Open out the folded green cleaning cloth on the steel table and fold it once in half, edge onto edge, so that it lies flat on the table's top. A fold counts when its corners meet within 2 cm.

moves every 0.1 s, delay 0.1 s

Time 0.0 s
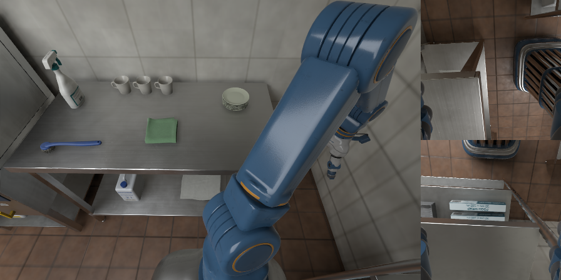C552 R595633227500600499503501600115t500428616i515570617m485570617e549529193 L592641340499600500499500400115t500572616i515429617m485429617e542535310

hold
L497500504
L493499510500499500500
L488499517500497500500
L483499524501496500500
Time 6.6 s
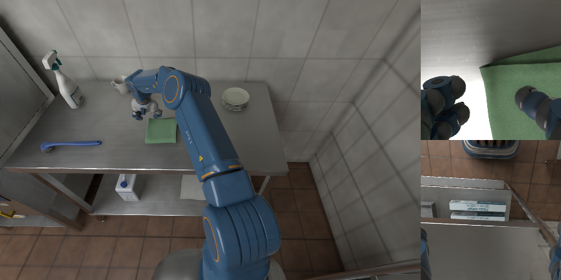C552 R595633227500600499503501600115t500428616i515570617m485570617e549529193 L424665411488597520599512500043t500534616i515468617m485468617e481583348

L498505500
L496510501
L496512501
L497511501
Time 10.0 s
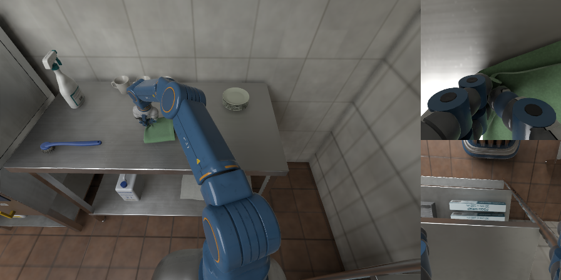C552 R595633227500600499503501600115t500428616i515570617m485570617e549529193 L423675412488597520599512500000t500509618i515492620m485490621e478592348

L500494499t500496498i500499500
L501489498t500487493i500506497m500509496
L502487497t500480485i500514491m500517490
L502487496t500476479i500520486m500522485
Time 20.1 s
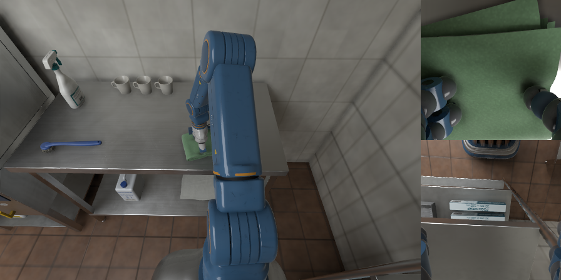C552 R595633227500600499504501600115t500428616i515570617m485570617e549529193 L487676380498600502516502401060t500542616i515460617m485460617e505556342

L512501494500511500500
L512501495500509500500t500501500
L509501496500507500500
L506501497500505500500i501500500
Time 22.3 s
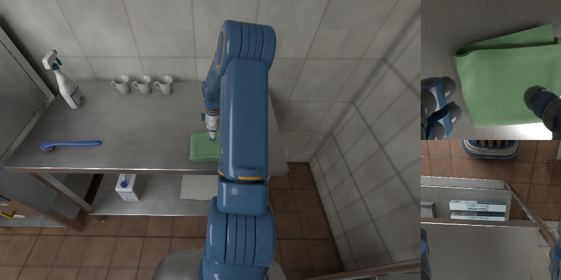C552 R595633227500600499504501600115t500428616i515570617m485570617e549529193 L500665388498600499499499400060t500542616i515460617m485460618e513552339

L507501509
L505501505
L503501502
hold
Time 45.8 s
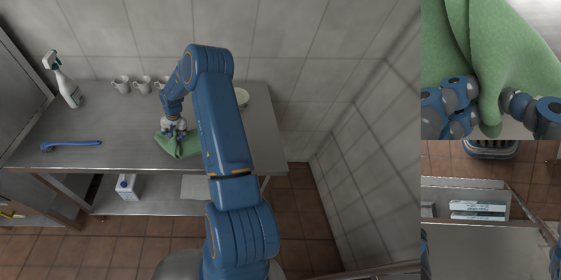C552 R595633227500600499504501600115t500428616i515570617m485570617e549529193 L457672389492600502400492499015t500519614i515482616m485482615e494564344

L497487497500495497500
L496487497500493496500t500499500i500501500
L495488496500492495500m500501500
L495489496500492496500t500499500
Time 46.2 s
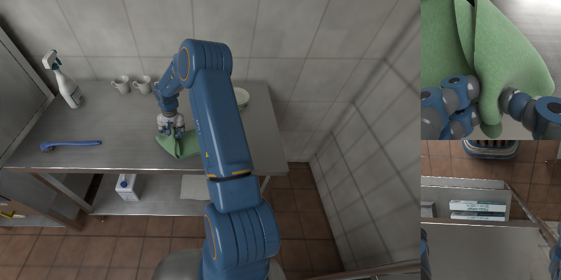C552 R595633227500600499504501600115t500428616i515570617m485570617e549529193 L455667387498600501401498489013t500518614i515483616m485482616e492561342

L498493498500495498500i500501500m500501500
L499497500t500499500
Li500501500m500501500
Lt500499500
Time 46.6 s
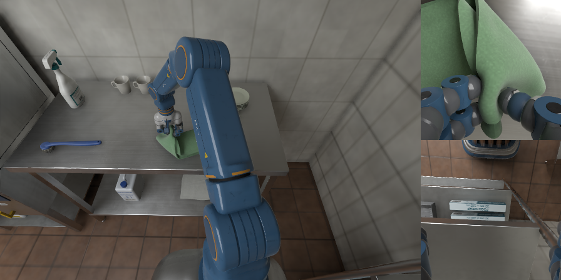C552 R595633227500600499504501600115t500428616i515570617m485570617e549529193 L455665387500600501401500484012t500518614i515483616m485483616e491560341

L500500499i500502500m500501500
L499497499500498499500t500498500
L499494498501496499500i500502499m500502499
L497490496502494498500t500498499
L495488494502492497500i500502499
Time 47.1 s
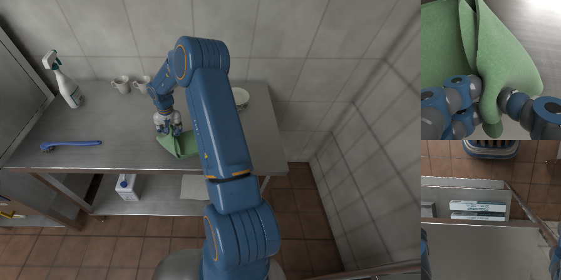C552 R595633227500600499504501600115t500428616i515570617m485570617e549529193 L454663386501600502402501480010t500517614i515484616m485484616e491558340

L493488493502491497500m500502500
L491491492503490496500
L489493492504489495500
L487495491503488495500
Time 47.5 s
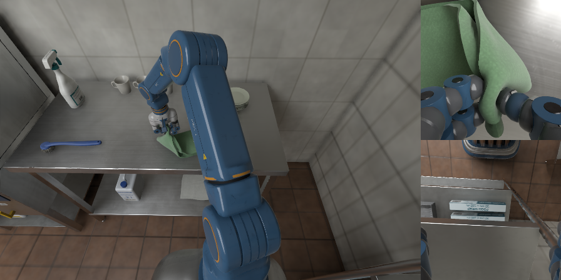C552 R595633227500600499504501600115t500428616i515570617m485570617e549529193 L451658383506600507406508466008t500516614i516485616m485485616e487554337

L487497490503488495500e493499498
L488498491504489494500t500499500e495501500
L488500492504490494500
L487501491504490493500e492505500
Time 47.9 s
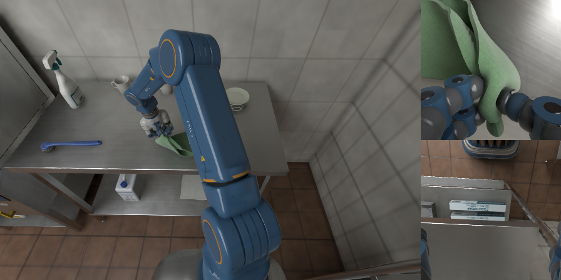C552 R595633227500600499504501600115t500428616i515570617m485570617e549529193 L445657379513598514415518451008t500516614i516485616m485485616e484555336

L486503491504490493500
L486506492504490493500e490511503
L486508492505490492500e489514504
L488509493505491492500e488514504
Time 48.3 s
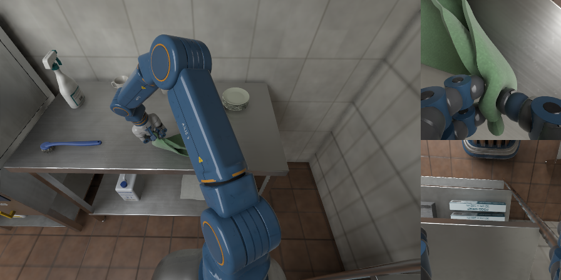C552 R595633227500600499504501600115t500428616i515570617m485570617e549529193 L439659375520595523426530440008t500516614i516485616m485485616e480559337

L488510493504491492500e488515504
L488511493504490492500e488517504
L488512494505491492500e487519503
L488512496505492492500e486521503
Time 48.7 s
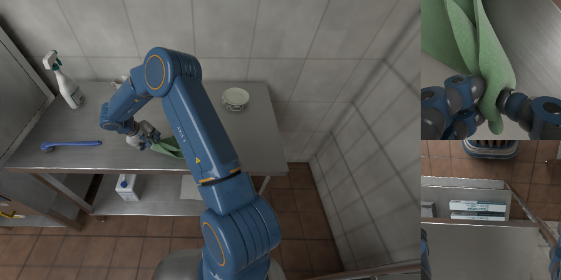C552 R595633227500600499504501600115t500428616i515570617m485570617e549529193 L434664372528590532440543432008t500516614i516485616m485485616e474567339

L489513496505492492500e486523502
L490514496505493492500e486524501
L491513496505494492500e487524502
L493512498504495493500e490523502
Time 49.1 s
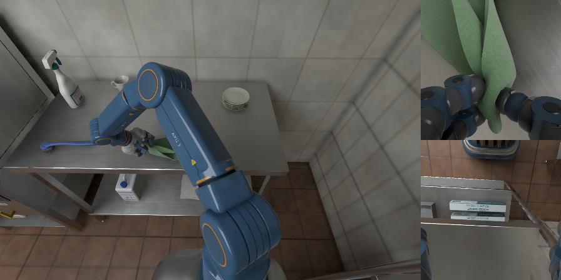C552 R595633227500600499503501600115t500428616i515570617m485570617e549529193 L428671371536583544456556430008t500515614i516486616m485485616e468577340

L494510498503496495500
L496508498502497497500e495513501
L498503499502498498500
hold
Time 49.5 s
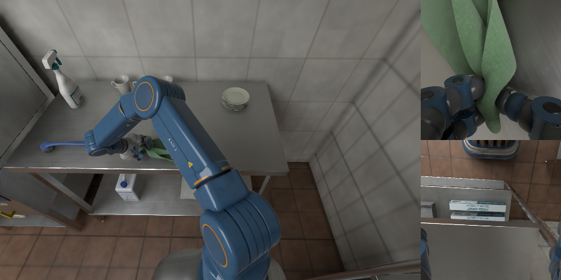C552 R595634227501600499503501600115t500428616i515570617m485570617e550529194 L427674370538579548462561430008t500515614i516486616m485485616e465584340

hold
hold
hold
hold
Lt500504501i499496501m500497501
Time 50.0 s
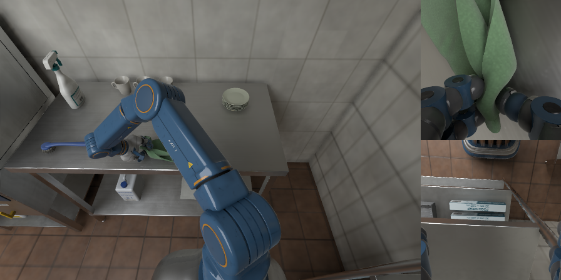C552 R595634227500600499504501600115t500428616i515570617m485570617e549529194 L427675370538579549463561430008t500515614i516486616m485485616e465584340

Lt500512502i499488502m500488502
Lt500518502i499483502m500483502
Li500485501m500485501
hold
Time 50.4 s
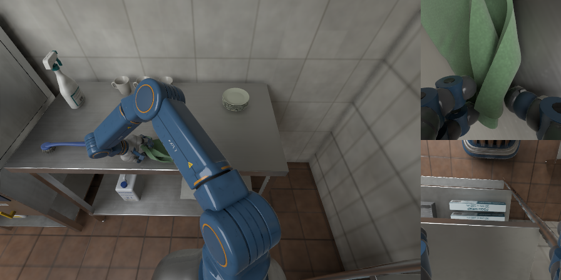C552 R595634227500600499504501600115t500428616i515570617m485570617e549529194 L427675370538579548463561430034t500529616i515473617m485473618e465584340

Lt500505500
Li500497500
L499499500
L498498498
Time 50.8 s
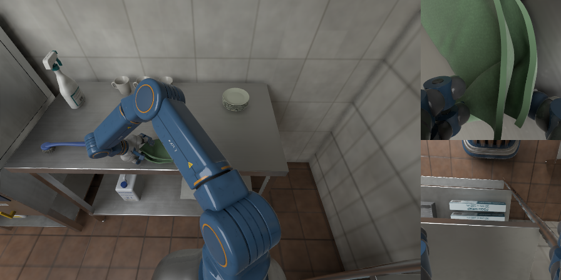C552 R595634227500600499504501600115t500428616i515570617m485570617e549529194 L426675370538579548463561430044t500534616i515468617m485468618e465584340

L496496496e503503502
L494493494499500501500e506504504
L493490492498499501500e506503504
L491487491498498500500e504501503
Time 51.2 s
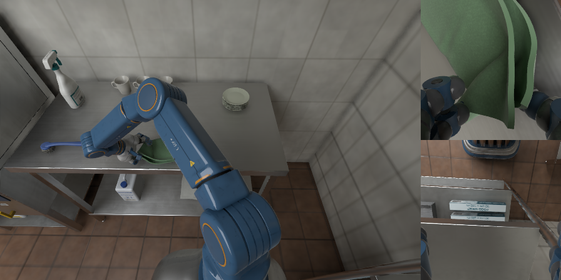C552 R595633227500600499504501600115t500428616i515570617m485570617e549529193 L424671367537580548462560429044t500534616i515467617m485468618e467584341

L490486489497498501500
L493485491495497502500
L498484492493495502500
L501483494492494503500
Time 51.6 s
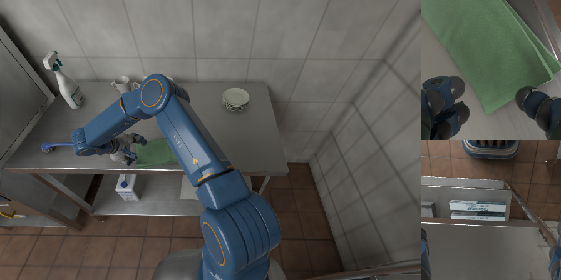C552 R595634227501600499504501600115t500428616i515570617m485570617e550529194 L421665363533584543465554423044t500534616i515467617m485468618e470581342

L502483495491493504500
L503485496490492504500
L504487498490492504500
L505488499490492503500
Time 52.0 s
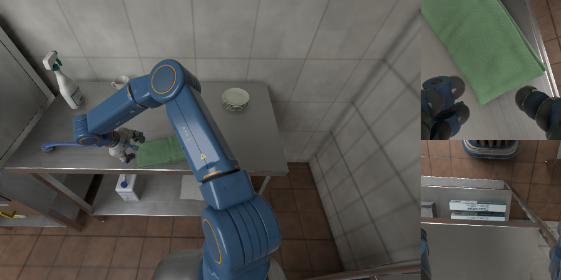C552 R595634227501600499504501600115t500428616i515570617m485570617e550529194 L422658362523591534472540413044t500534616i515467617m485468618e478573344

L505489500491491503500
L507490501492490503500
L509490501492490503500
L511490500491491503500
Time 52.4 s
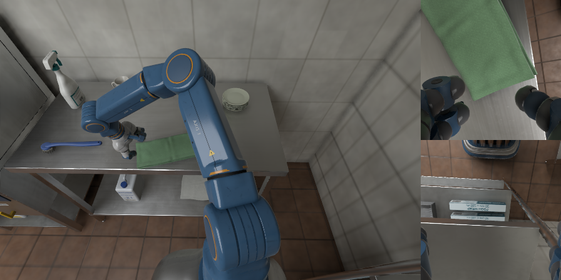C552 R595634227501600499504501600115t500428616i515570617m485570617e550529194 L426654362514596524484527405044t500534616i515467617m485468618e487568345

L511491501491491503500
L511494501492492503500
L510495501494493503500
L508497502495494502500
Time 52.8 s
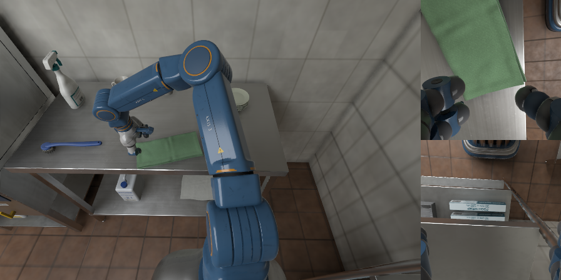C552 R595634227500600499503501600115t500428616i515570617m485570617e549529194 L430651362507599514496515401044t500534616i515467617m485468618e496565345

L506498501496496501500
L503499501
hold
L500500500500500500500
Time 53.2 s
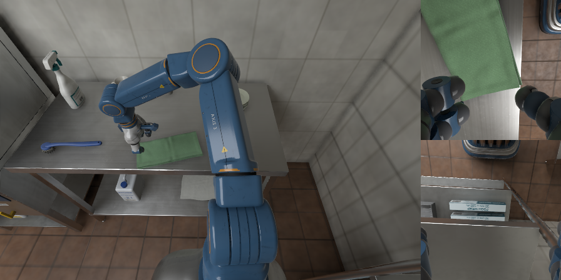C552 R595634227500600499504501600115t500428616i515570617m485570617e550529194 L432650363505599511499511401044t500534616i515467617m485468618e498565346

hold
L501500500
L503502501500499500500
L506505501500497501500
L510509502499496501500
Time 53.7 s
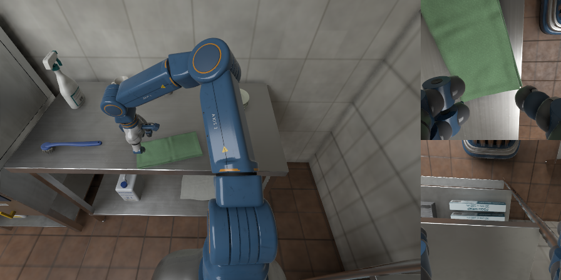C552 R595634227500600499504501600115t500428616i515570617m485570617e550529194 L434651363505599511501511401044t500534616i515467617m485468618e500565346

L513512503499495501500
L515516504498493501500
L516518505498493502500
L517518505498492502500
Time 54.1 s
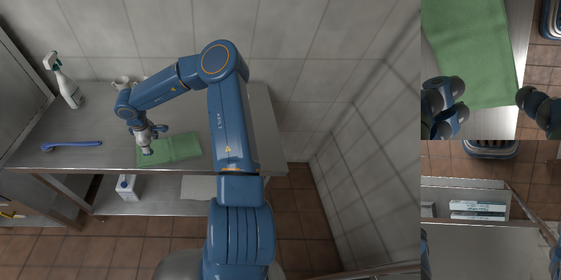C552 R595634227500600499504501600115t500428616i515570617m485570617e550529194 L440658365502600509510509401044t500534616i515467617m485468618e505567347

L518518504499492502500
L519519504499493502500
L519519504498494501500
L517519503499495501500
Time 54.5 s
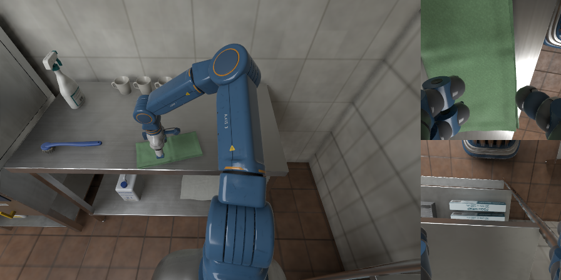C552 R595634227500600499504501600115t500428616i515570617m485570617e549529194 L448666366498600507521507403044t500534616i515467617m485468618e512570349

L513519502499496501500
L508519501499497500500
L503518500
L500514499
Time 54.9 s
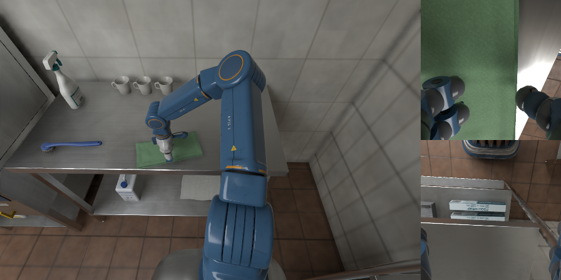C552 R595634227500600499504501600115t500428616i515570617m485570617e549529194 L452675367497600505526506403044t500534616i515467617m485468618e514575350

L500510500
L500505500
hold
hold
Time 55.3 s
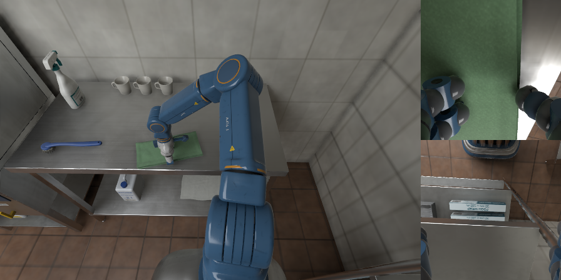C552 R595634227500600499504501600115t500428616i515570617m485570617e550529194 L452678367498600505526506403044t500534616i515467617m485468618e513577351

hold
L500500500
L500501501
L500502501
L499502500500499500500
hold
L500501500
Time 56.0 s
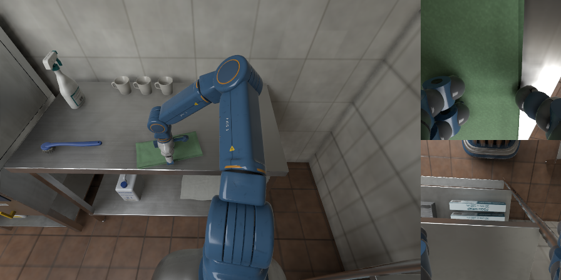C552 R595634227500600499504501600115t500428616i515570617m485570617e549529194 L452679367497600505526506404044t500534616i515467617m485468618e513578351

L500501501
L499501501
L499502500
Lm500499500
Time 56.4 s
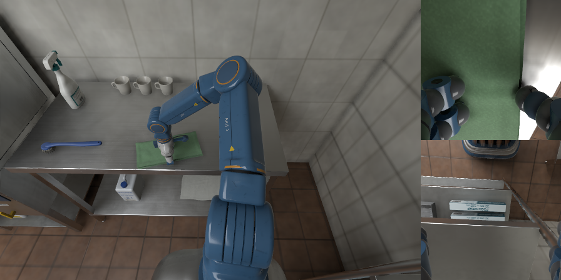C552 R595634227500600499504501600115t500428616i515570617m485570617e549529194 L452679367497600505526506404044t500534616i515468617m485468618e513578351

L500502500
L500500500
hold
hold
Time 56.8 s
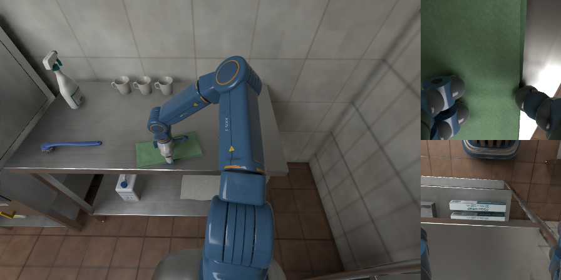C552 R595634227500600499504501600115t500428616i515570617m485570617e549529194 L452679367497600506526506404044t500534616i515468617m485467617e513578351

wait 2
Li500499500
hold
L502500500500501500500
L505501499500502500500
L508501499500502500500
L510500499500503500500
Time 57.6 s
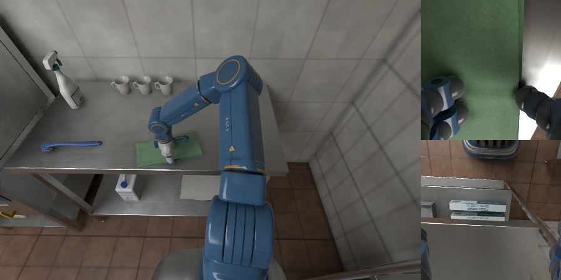C552 R595634227500600499504501600115t500428616i515570617m485570617e550529194 L453679367497600506524506403045t500534616i515467617m485467617e514577351

L513501498500504500500i500500501
L514501498500504500500
L514501498500504500500
L514501499500505500500
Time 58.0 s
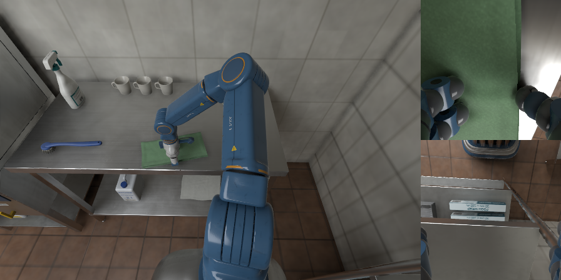C552 R595634227500600499504501600115t500428616i515570617m485570617e549529194 L459679366497600506519507402045t500534616i515466618m485467617e518575350

L514501498500505500500i501501500
L514501498500504500500
L515501498500504500500
L515501499500504500500i501501499
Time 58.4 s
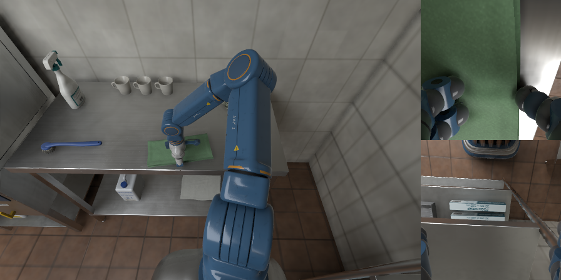C552 R595634227500600499504501600115t500428616i515570617m485570617e549529194 L465679365498600507512507401045t500534616i515467618m485467617e521572348

L515501498499505500500
L514501498499505500500
L514501498500504500500i501500500
L514501498500504499500
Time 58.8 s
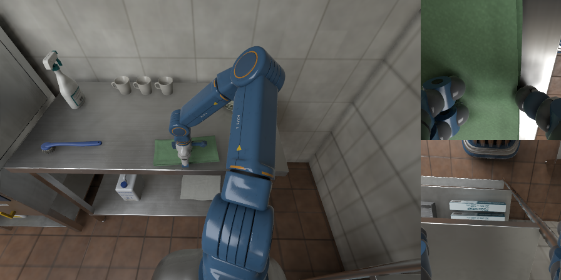C552 R595634227500600499504501600115t500428616i515570617m485570617e549529194 L472679365498600507505507400044t500534616i515468617m485467617e525569347

L513501499500504499500
L511501499500503500500
L508501499500503500500
L505501499i501499500
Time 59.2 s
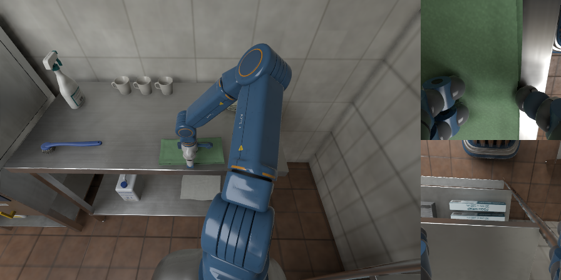C552 R595634227500600499504501600115t500428616i515570617m485570617e549529194 L477679364499600508500508400044t500534616i515468617m485467617e527567346

hold
L501500500
hold
hold
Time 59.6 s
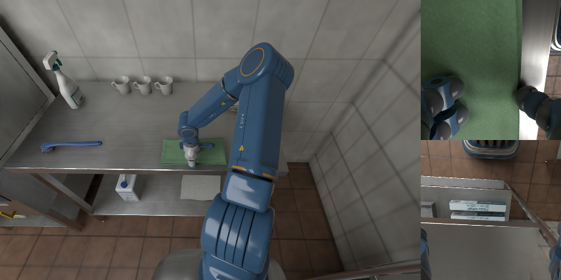C552 R595634227500600499504501600115t500428616i515570617m485570617e550529194 L478679364499600508499508400045t500534616i515467617m485467617e527567345

L500501501498500500500t500497500i501503500m501503500
L499500501t500491500i500508500m500509500
L500500503t500488500i500511500m500512500
L500501504t500489500i500511500m500511500
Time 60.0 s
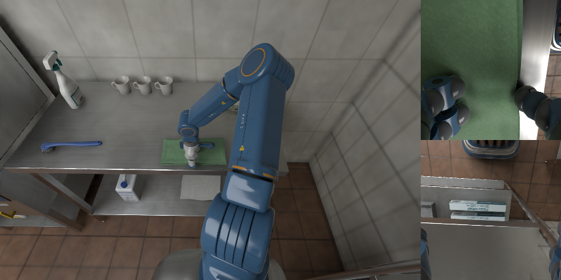C552 R595634227500600499504501600115t500428616i515570617m485570617e549529194 L478679364499600506499506400037t500530616i515470617m485471618e527568345

L499502504t500498499i500502499m500503499
L499502503t500495498i500504499m500505498
Lt500494497i500505498m500505498
L499501501t500494498
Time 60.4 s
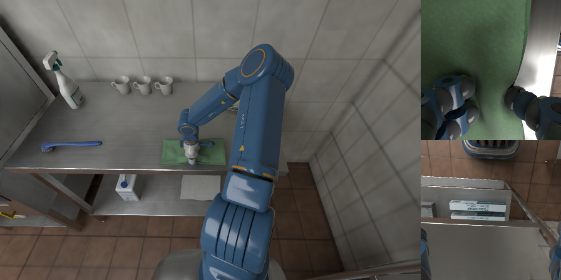C552 R595634227500600499504501600115t500428616i515570617m485570617e549529194 L478679366499600506499506400023t500523615i515477616m485478616e527568346

hold
Li500502500
hold
hold
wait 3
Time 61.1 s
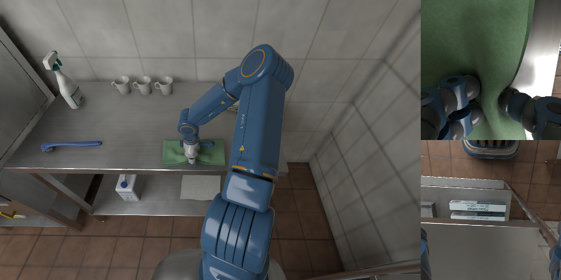C552 R595634227500600499504501600115t500428616i515570617m485570617e549529194 L478680366499600506499506400014t500518613i515481616m485482615e527568346

L500500497498500500500
L500500495t500505501i500496501m500495501
L500500494498501500500t500513503i500489502m500488502
L500499494498501500500t500517503i500486502m500485502
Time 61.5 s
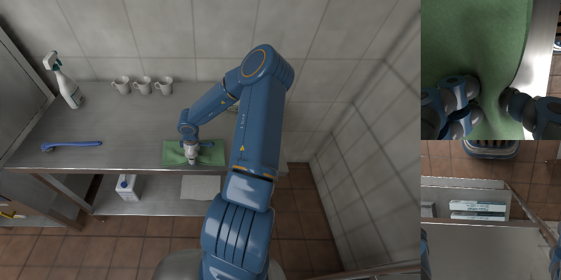C552 R595634227500600499504501600115t500428616i515570617m485570617e549529194 L478679364499600504499504400021t500522614i515478617m485479616e527568346

L500499495t500514501i500486501m500486501
L500500497i500488500m500488500
Lt500504500i500491500m499490500
Li500493500
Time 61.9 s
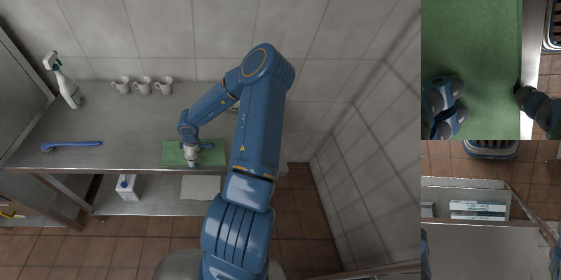C552 R595634227500600499504501600115t500428616i515570617m485570617e549529194 L478679363499600503498503400047t500535616i515465617m485465617e528568345

hold
hold
Li500499500m500499501
Lt500497500i500501500
L500500501t500495499i500508500m500507500
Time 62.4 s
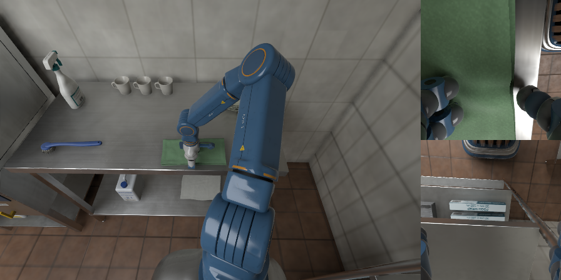C552 R595634227500600499504501600115t500428616i515570617m485570617e549529194 L478679363499600503498503400051t500535616i515462617m485462617e528568345

L500500503t500495500i500511500m500512500
L500501505t500495500i500512500m500512500
L500501505t500495500i500505500m500505500
Li500505500m500505500
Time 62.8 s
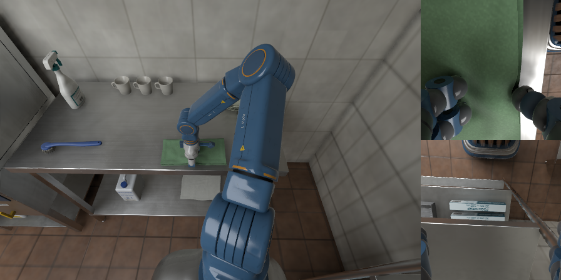C552 R595634227500600499504501600115t500428616i515570617m485570617e549529194 L478679365499600503498503400035t500530616i515472617m485472617e528568345

Li500501499m500502499
Lt500496499i500503499m500504499
Lt500495498i500505499m500505499
Li500504499m500504499
Lm500503499
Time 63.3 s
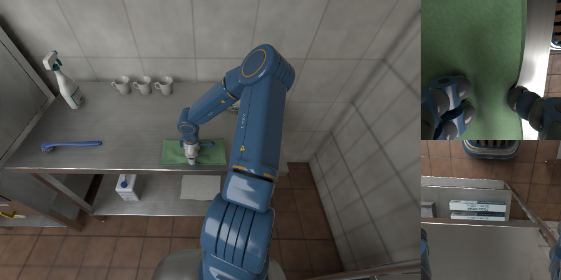C552 R595634227500600499504501600115t500428616i515570617m485570617e549529194 L478679365499600503498503400027t500525615i515475616m485476617e528568346

Lt500497499i500503499m500502499
hold
hold
L499499500498500500500t500499500i500501500m500501500
L499499500497500501500
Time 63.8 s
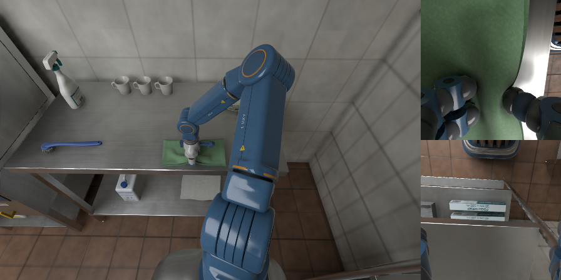C552 R595634227500600499504501600115t500428616i515570617m485570617e549529194 L478679365499600502498502400021t500522614i515478616m485478616e528569346

L500499500497499501500t500501501i500500501m500500501
L500499500497499500500t500502501i500499501
Lm500499501
hold
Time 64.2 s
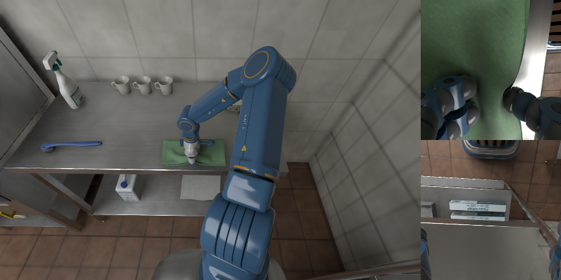C552 R595634227500600499504501600115t500428616i515570617m485570617e549529194 L478679365498600498499498400023t500523615i515478616m485478616e529570346

Lt500501501
Lt500501501i500499501
hold
L500500499499500500500t500502500i500498500m500498500
L500500498t500503500i500497500m500496500
L500500497498500500500t500504500i500496500m500496500
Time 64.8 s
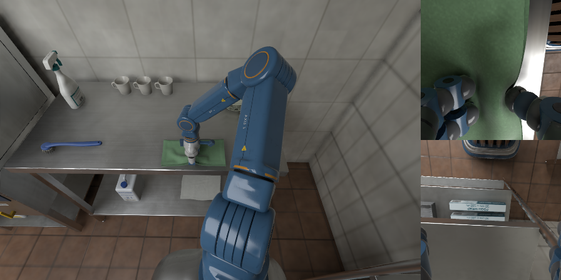C552 R595634227500600499504501600115t500428616i515570617m485570617e549529194 L478679364498600497499497400027t500525615i515476617m485476617e529570346

L500500497i500496501m500496501
Lm500497501
Li500497500m500497501
hold
Li500498500
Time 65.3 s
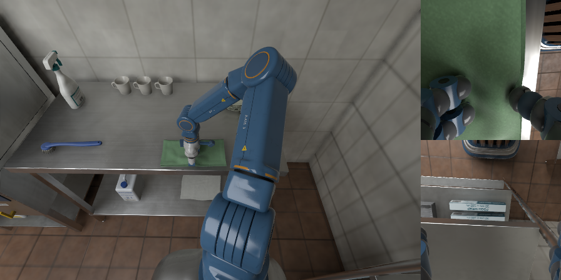C552 R595634227500600499504501600115t500428616i515570617m485570617e549529194 L478679364498600496499496400033t500528616i515472617m485473617e529570346

Lt500498500i500501500m500502500
L500500502t500496500i500504500m500504500
L500500503m500505500
L500501504t500496500i500504500m500505500
L500501504t500496500i500504500m500505500
